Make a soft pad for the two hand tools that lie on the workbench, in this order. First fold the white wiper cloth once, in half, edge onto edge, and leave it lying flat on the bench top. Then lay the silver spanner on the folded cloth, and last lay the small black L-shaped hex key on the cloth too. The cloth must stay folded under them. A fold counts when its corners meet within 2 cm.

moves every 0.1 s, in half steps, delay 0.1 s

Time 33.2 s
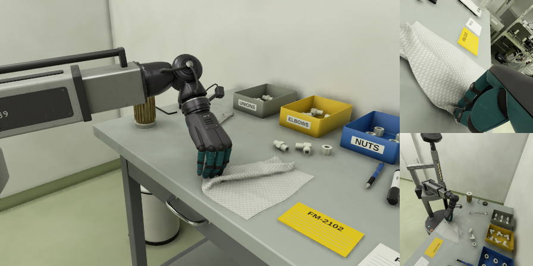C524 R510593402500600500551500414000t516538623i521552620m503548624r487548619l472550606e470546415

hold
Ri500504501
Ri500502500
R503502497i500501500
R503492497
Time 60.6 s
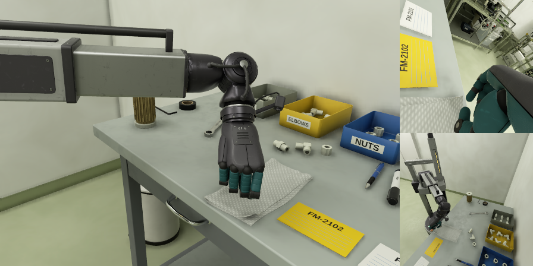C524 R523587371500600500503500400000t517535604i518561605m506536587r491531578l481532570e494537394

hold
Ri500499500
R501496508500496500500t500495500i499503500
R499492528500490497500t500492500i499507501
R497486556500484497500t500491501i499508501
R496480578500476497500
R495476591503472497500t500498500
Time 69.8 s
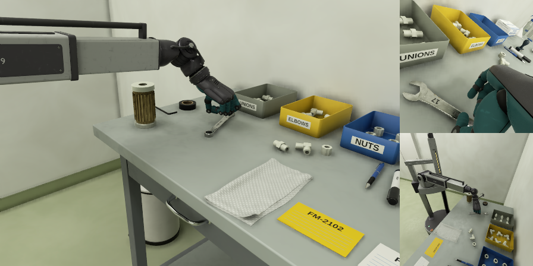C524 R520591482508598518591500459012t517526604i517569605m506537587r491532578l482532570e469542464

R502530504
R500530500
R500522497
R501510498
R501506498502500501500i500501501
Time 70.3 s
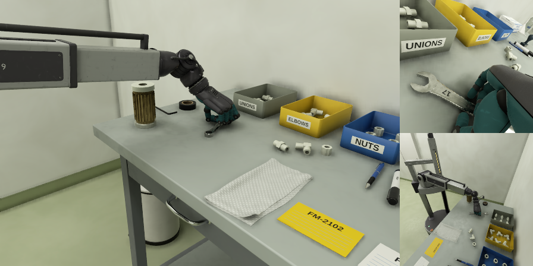C524 R520598483509598518591499459012t517526604i518569604m506537587r491532578l482532570e469547465

hold
hold
R501502498t500503500i500498501
R501498498t500508498i501493498m500499498r500499498l501500499
Rt501516494i502485493m500498496r500499496l501499496
Rt502519492i503482490m500498496l502499496
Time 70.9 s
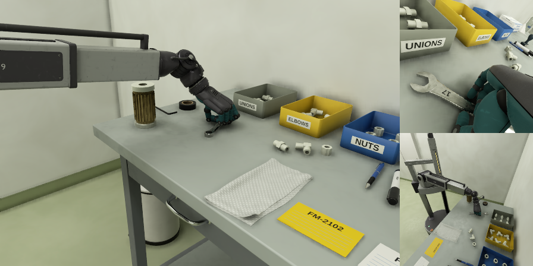C524 R520598483508598519591500459004t517531603i518564603m506536586r491531578l482532569e470547465

Rt500496502i499505503m500501502r500500501l500500502
Rt499494501i497507504l500501502
Rt499493502i493508504l500501502
Rt500497501i496506502l500501502
Rt500499501i498502501l500500502
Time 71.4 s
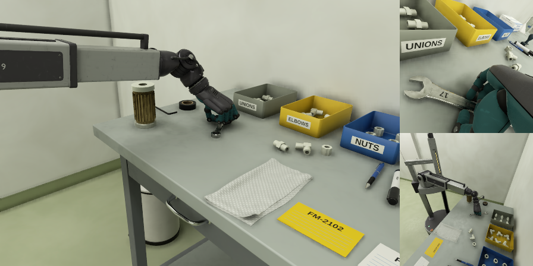C524 R520598483508598519591500459008t517528604i518567605m506536587r491531578l482532569e470547465

Rt500504500i500496500
Rt500505500i501495499
Ri501495499
R501500498i500500499
Ri500501500
Rt500499499i500497499r500500499
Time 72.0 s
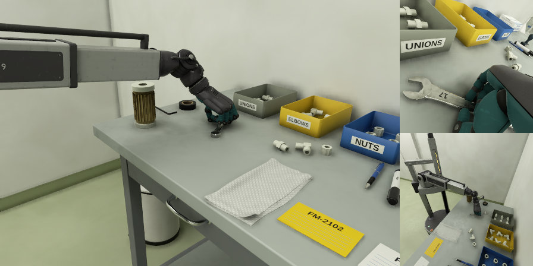C524 R520598483508598519591500459002t517533604i518564605m506536587r491531579l482532570e470547465

Rt500503497i501492497m500499496r500499496l501500498
Rt501507495i502489494m500498496l501499496
Rt501509496i502490495m500498496r500499496l502499496
Rt502511495i502491496m500498496r500499496l502499496
Rt501508497i501494498m500498496r500499496l501500496
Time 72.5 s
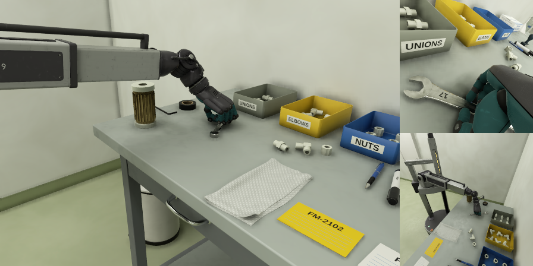C524 R520598483508598519591500459000t518533604i519560603m506535583r491530575l483531566e470547465

Rt500504498i500495499m500499496r500499496l501500497
Rt500505497i501494498m500499496r500499496l500500498
R501496498
R503488497t500506496i501493496m500500497r500500496l500500499
R501480498t500508496i501491495
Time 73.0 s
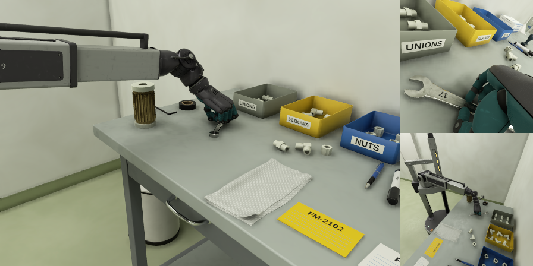C524 R519597483508598519591500459000t518534604i519560605m506533577r492529571l483531562e470546465

R501476498t500509495i501490494m500500498r500500497l501500499
R501476498
R503476497t500511494i502489494m500500498r500500497l501500499
R500482497
R501490498t501512493i503488493m500500497r500500496l500500498
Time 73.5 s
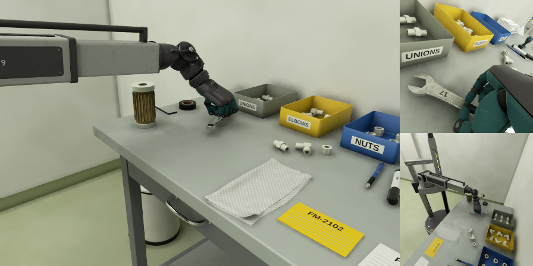C524 R520591483508598519591500459000t518534605i519560605m507533574r492529568l483531559e470541464

hold
hold
R500500497t500510495i497492495m500500498r500500497
Rt501507498l501500500
Rt501507496
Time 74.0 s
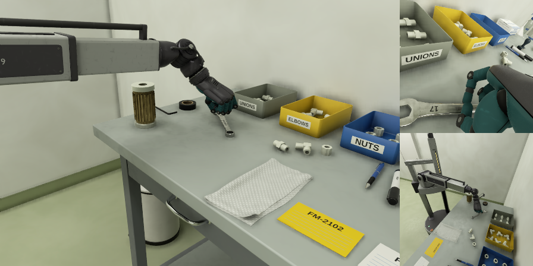C524 R520590483508598519591500459000t518542601i524551600m507533571r492529565l483531557e470541465

R503496500494488500500t501504498i497497498m500500501r499500500l500500502
R506490502489468501500t500495501i496505501m500501507r499500504l500500506
R507486504485454503500t499487503i495514504m500502510r499502510l500501511
R506484505482450503500t499485502i497516504m500502513r500501508l500501508
R506484505482450503500t500489503m500503510r500501504
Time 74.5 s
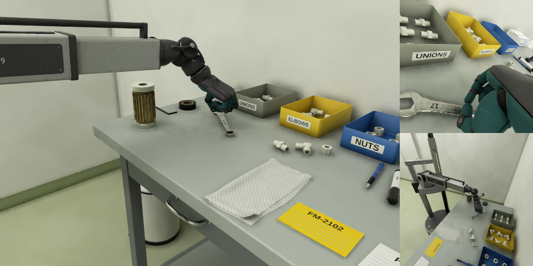C524 R520589483503599511598499482000t517535603i519560604m507534578r492530572l482531564e471538462

R508482507482450503500t501494502i499506501m500501506r500501503l500501502
R506486502486464501500t500497500m500501503r500501503l500501502
R503494500494482500500t500498499l500501502
Rr500501502l500501504
hold
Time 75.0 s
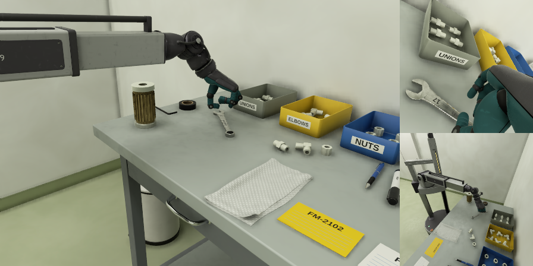C524 R521586484500600500599500513012t517526604i518569605m507536587r492531577l482532568e474535461

Rl500500502
Rt500499501i499502502m499501501
Rt501494508i500510510m499507510
Rt502482515i500521514m498524528
Rt499471516i503528511m499553534
Rt498473510i506523504m501554525
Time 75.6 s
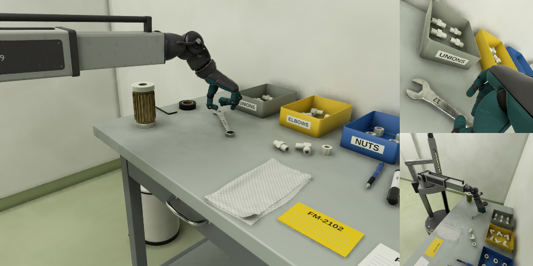C524 R521586484500600500599500513028t518519612i517580616m505544599r492532578l482532570e474535461

Rt497482503m502543508
Rt499491500i504505499m502522500
hold
Rt499500500i501500500m500502499
R501502498t499505500i500497501m500496499
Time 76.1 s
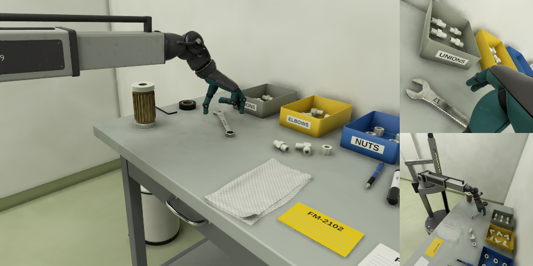C524 R521586484500600500599500513093t516490622i524603619m507604623r492532578l482532570e474535461

R501504498t499509500i500493502m500492500
R501506498t500511500i500491503m500490500
R501506498t500511500i500491502m500489500
R501506496t500511500i500492502m500489500
R501504496t500511500i500491501m500489500
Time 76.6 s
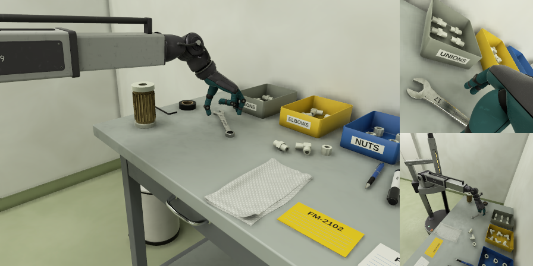C524 R521587484500600500599500513073t515504622i524593622m506591623r492532578l482532570e474537461

R501504498t500509500i500490501m500489500
R501506498t500506500i500489500m500489500
R501506498t500505500i500489500m500489500
R501504498t500505500i500490500m500489500
R501504498t500506500i500490500m500495500
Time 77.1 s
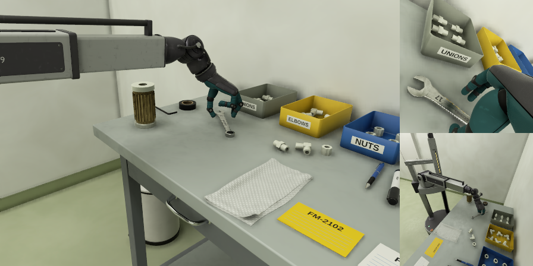C524 R521589484500600500599500513044t515516622i524577623m506574623r492532578l482532570e474538461

R500504497t500507500i500495500m500496500
R501504496t500507500i500496500
Rt500498500i500497500m500498500
R501502498t500509497i499492499m500493498r500499498l501500499
R501504498t499502500i500499500m499500500r500499500l500500501
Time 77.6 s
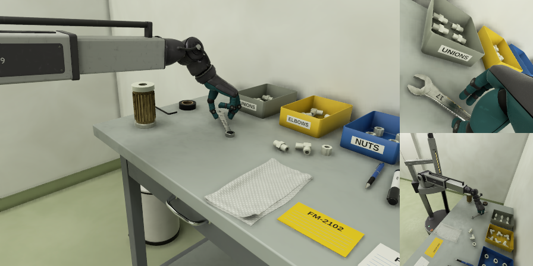C524 R521590484500600500599500513031t515522622i524568623m506568623r492532578l482532570e474539461

R501504498t500503500i500500499m499500500l500500501
Rt501510498i500497499m500497499r500499497l501500499
R501502498t500501500i500502500m501502500r500500499l500500501
Rl500500501
R501502498m500504501
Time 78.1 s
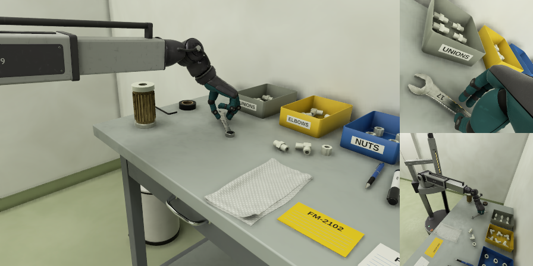C524 R521591484500600500599500513020t516530621i523565622m506566622r492531577l482532570e474540461

R503502497
hold
hold
R500500497
R500504497503502500500
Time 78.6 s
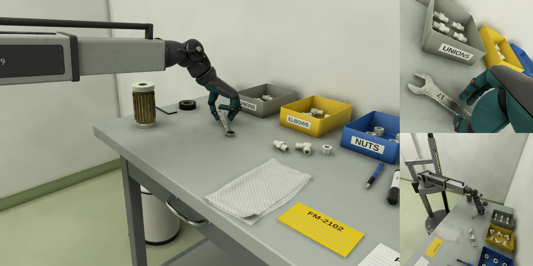C524 R521591484500600500599500513026t515527622i524568623m506568623r492531578l482532571e474540461

R500510497507502501500
R500512497509500502500
R501512496509500502500
hold
hold
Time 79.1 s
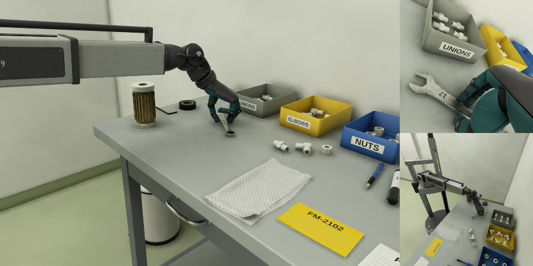C524 R521593484500600506599500512026t515527622i524568623m506568622r492531578l482532571e474542458

Rt500501500m500500501
R500502497t500505500i500497500m500497500
hold
Ri500496500m500496500
Rt500504500i500496500m500496500
Ri500496500
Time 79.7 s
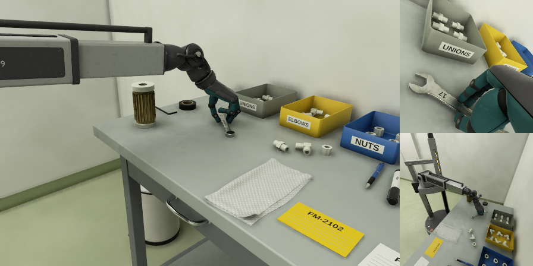C524 R521593484500600506599499512018t515532622i524564623m506565622r492531578l482532571e474542458

R501502498t500503500i500496499m500496500
Rt500501500i500501500m500496500
Rt500499500m500496500
R500502497t500504499i500499500m500499500l501501500
Rt501508497i499496499m500498498r500499497l501500498
Rr500499496l501499497
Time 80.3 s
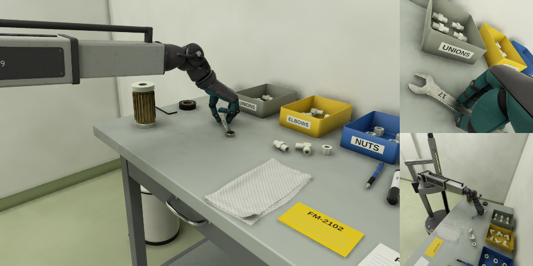C524 R521593484500600506599500512014t515534622i524563623m507563623r492531578l482532570e474542458

Rm499496499r500499496l501499496
Ri500496499r500499496
R503500497t500505499r500499496l501500497
R503494497
R501484498m500496498r500500497
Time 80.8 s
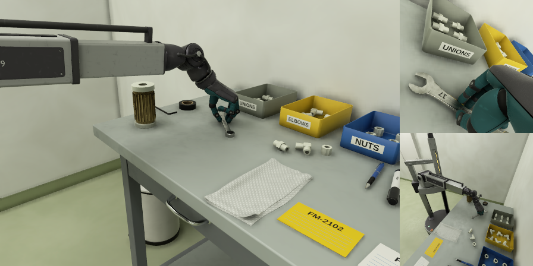C524 R521593484499600506599500512009t515537621i524561622m506562623r492529572l482531565e474541458

R500478497
R500478497t500503499l501500499
R503478497t501503499i500499500r500500497l501500499
R504478498t500497502i500503501m501501502r499502507l500502507
R501484498t499499502i500502501m501500502
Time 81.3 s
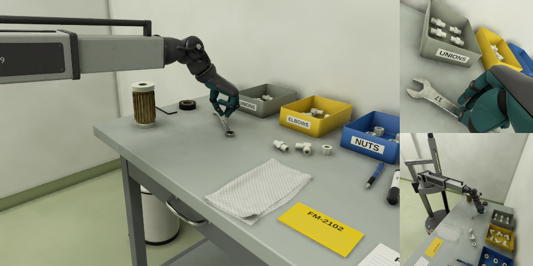C524 R521587484499600506599500512002t516541620i523559622m506559621r492530572l483531564e474537458

Ri501500500m500499501
R501500498t500503501i500498500m500496501
Rt500504500m500495500l500500501
Rm500495500
Rt500502500i500497499m500495500
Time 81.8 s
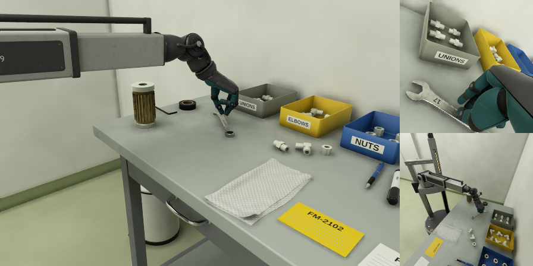C524 R521586484499600506599500512000t515543622i523559622m507555623r491532578l482532570e474536458

Ri500496499m500497500
Rt500499501i501499500
Rt499489503i500513502m499497497
Rt500476503i498529502m498487485
Rt499459501i495535499m499485475
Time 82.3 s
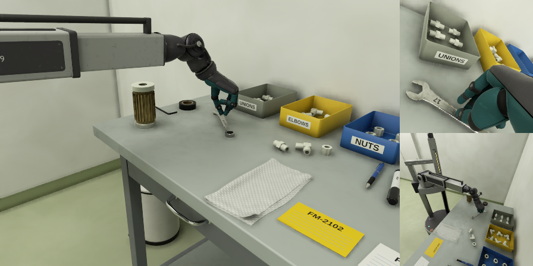C524 R521586484499600506599500512011t515532625i524569624m506547619r491532578l481532570e474536458

Rt501463499i494530496m500489469
Rt500472497i495520495
Rt501485497i496511496m501500489
Rt500490498m501500496
Rt500496499
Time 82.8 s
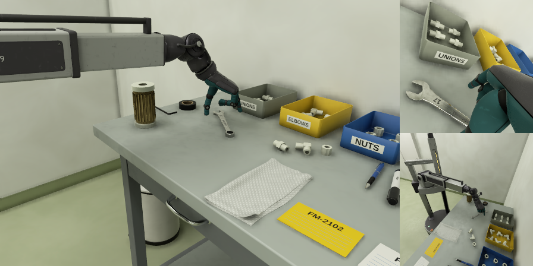C524 R521586484499600506599500512062t515492623i516602619m506536588r491532578l481532570e474536458

Rt500502499i499498501
R501500498504500501500t500508499i499495502
R503500497507500501500t500510500i500492503
R501502496507500501500t500511500i500491502
R500502497507500501500t500510497i500491500
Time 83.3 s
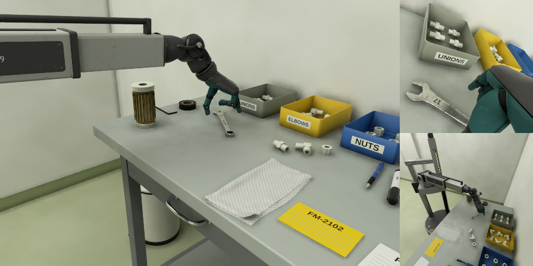C524 R521587484499600510599500512051t515500622i515595621m506536587r491532578l481532570e474536457

R501502498507500501500t500511490i500490493
R501502498507500501500t500510487i500490488
R503504497507500501500t501509488i501490485
R501504496507500501500t501509492i501490490
R500504497507500501500t501509495i501490495
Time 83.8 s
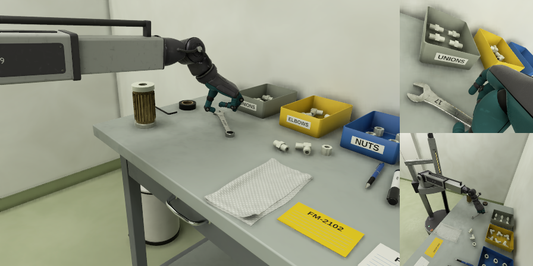C524 R521588484498599516599500512026t516516607i516578607m506536587r491532578l481532570e474538454

R501504498507500501500t501510497i501491499
R501504498507500501500t500505499i500498499l501500500
R503506497507500501500t501512496i502490496m500499497r500499496l501500498
R501506496t500499499i500498500m500501500r500499500l501500500
R501506498t501500500i500500501m500501501
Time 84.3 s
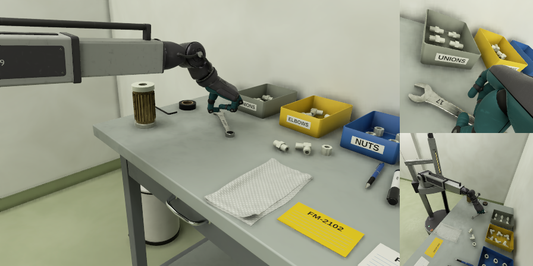C524 R521589484498598521599500512007t517529603i518566604m507536585r491531577l482532569e474540452

R500506500t501504499i501493498m500500499r500499499l501500500
R500508500t500499500i500501500m500500501r500501500l500500501
R501508498t500499500
R501506498
R501506498
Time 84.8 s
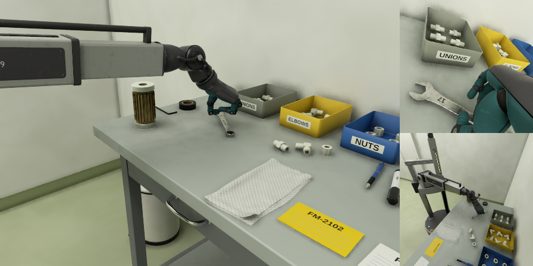C524 R521591484498598521599500512010t518527604i518569605m507536587r491532578l482532570e474541452

R501508498r500499500
R501508498
R501508498
R500508500
hold
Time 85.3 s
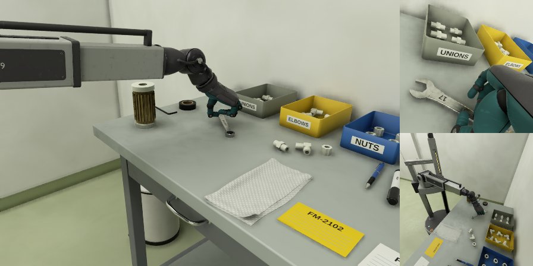C524 R521593485498598521599500512011t518527604i518569605m507536587r491531579l482532570e474543452

R501502498
hold
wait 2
R501508498
R501518498
R501522498
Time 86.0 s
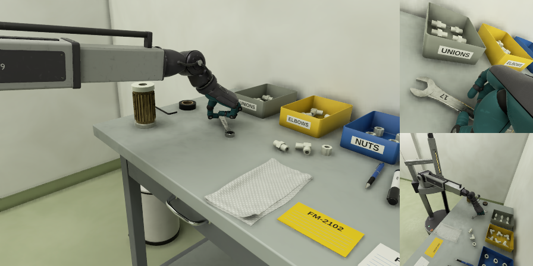C524 R521595485498598521599500512011t518527604i518569605m507536587r491531579l482532570e474545452

R501520498
R501512498
hold
Ri500500501
Rt499500500
Rt500501500
R500500497r500500499
R500498497t501507498i501494498m500499498r500500497l501500499
Rt501514495i502487494m500498496r500499496l502499496
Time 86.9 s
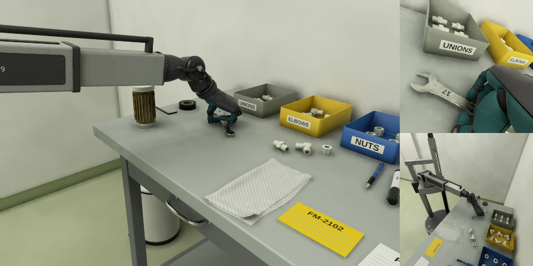C524 R521598485498598521599500512010t518528604i518569605m507536587r491531578l482532570e474547452

R501498498t501516493i503484491m500498496r500499496
Rt499496502i499504503m500501502r500500501l500501502
R501498498t499494502i498506504m500501503l500501502
Ri499502503m500502503l500501503
Rt500501500i500496500m500500499r500500499l500501500
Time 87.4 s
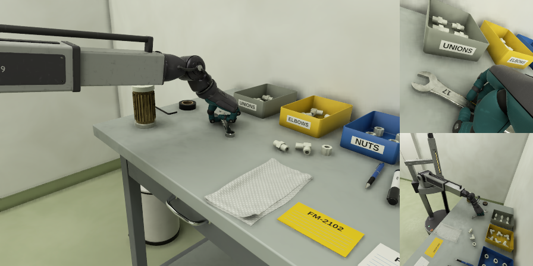C524 R521598485498598521599500512003t518532603i518564604m507536586r491531577l482532569e474547452

Rt500505498i501493497m500498496r500499496l501500497
Rt501505498i501494497m500498496l501499496
Rt501506498i501494497m500498496r500499496l501499496
Ri501496499m500498496r500499496l501500496
Rt500503499i500498500m500499496r500499496l501500496
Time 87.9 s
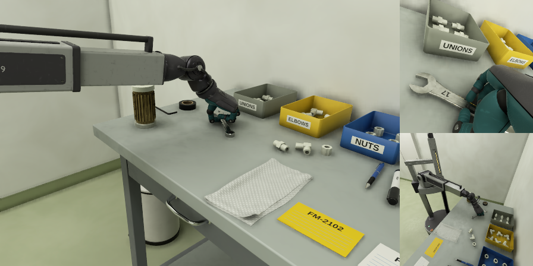C524 R521598485498598521599500512000t518532603i519559603m507534582r492530574l483531565e474547452

Rm500499496r500499496l501500496
Rt500503498i500497499m500499496r500499496l501500497
Ri501496498m500499496r500499496l501500497
Rt500504497i501495497m500499496r500499496
Rt500505497i501494497m500500496r500500496l500500498
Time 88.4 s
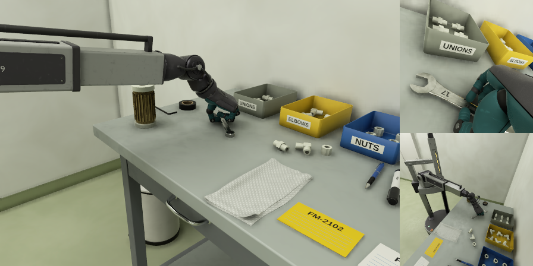C524 R520597485498598521599500512000t518534604i519560604m507532576r492529569l483531559e474547452

Rt500506496i501493496
R501500498m500500497r500500497
Rm500500497r500500497
R503498497t500504497i501494497
Rt500502498i500496499
R501496498t500501498i501497499m500501501r500501499l501500501
R501496498m500501502l501500502
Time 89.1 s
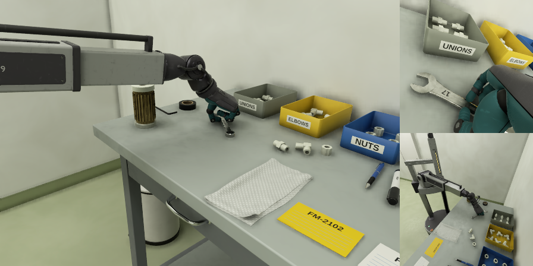C524 R521597485498598521599500512000t518534604i519560604m507532570r492528564l483531557e474547452

R501496498m500501503r499501500l501500503
R501494498t500503499i501494498
R501494498
R501494498
R501494498
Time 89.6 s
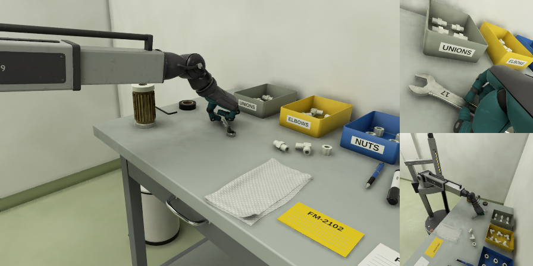C524 R521596485498598521599500512000t518534605i519560605m507533573r492529566l483531558e474546452

hold
hold
Rt500504497i501494496
Rt500505497m500499499r500500498l501500500
R501496496t500506496i501492495m500499498r500500497
